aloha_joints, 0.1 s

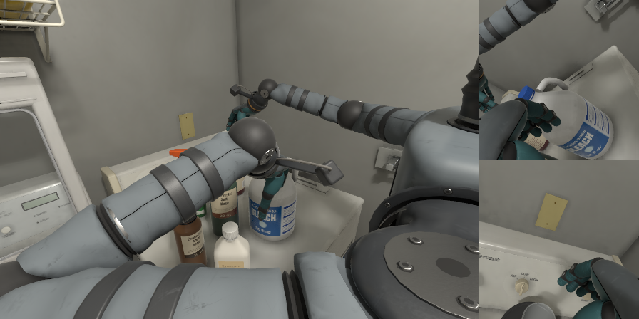R joints 85 36 -65 60 55 -62 47, 677 -248 1179, 23 20 -95, 93 -35 15, 87, tips 15 -4 125, 21 98 125, 4 98 125, -12 99 122, -27 97 106. L joints 81 42 -69 139 68 -65 25, 328 -19 1162, 22 -12 -97, -30 94 -18, 88, tips 15 5 124, 21 -98 125, 4 -98 126, -13 -99 121, -27 -97 106. Torso joints 855. Camera 88 300 1430, 66 -63 -41, -71 -71 -4
[1.414, 0.741, -1.208, 2.431, 1.193, -1.133, 0.431, 0.92, 0.015, 0.005, 0.124, 0.021, -0.098, 0.125, 0.004, -0.098, 0.126, -0.013, -0.099, 0.121, -0.027, -0.097, 0.106, 1.475, 0.636, -1.140, 1.042, 0.960, -1.081, 0.823, 0.91, 0.015, -0.004, 0.125, 0.021, 0.098, 0.125, 0.004, 0.098, 0.125, -0.012, 0.099, 0.122, -0.027, 0.097, 0.106, 0.855]

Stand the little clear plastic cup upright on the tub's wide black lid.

[1.414, 0.741, -1.208, 2.429, 1.193, -1.132, 0.430, 0.92, 0.015, 0.005, 0.124, 0.021, -0.098, 0.125, 0.004, -0.098, 0.126, -0.013, -0.099, 0.121, -0.028, -0.099, 0.105, 1.477, 0.673, -1.131, 1.117, 0.963, -1.123, 0.848, 0.91, 0.015, -0.004, 0.125, 0.021, 0.098, 0.125, 0.004, 0.098, 0.125, -0.012, 0.099, 0.122, -0.028, 0.099, 0.105, 0.855]
